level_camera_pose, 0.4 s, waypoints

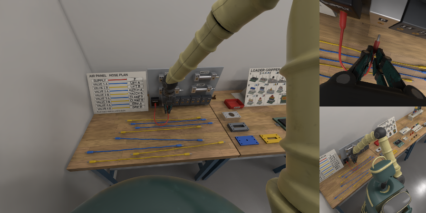R 53 521 529, 0 99 10, 100 0 3, 12. Head 6 43. Camera 609, 0 68 73, 100 0 0
R513630382500599510600500503012 E500500

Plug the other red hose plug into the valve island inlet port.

R512632386499599511600501507000 E499500
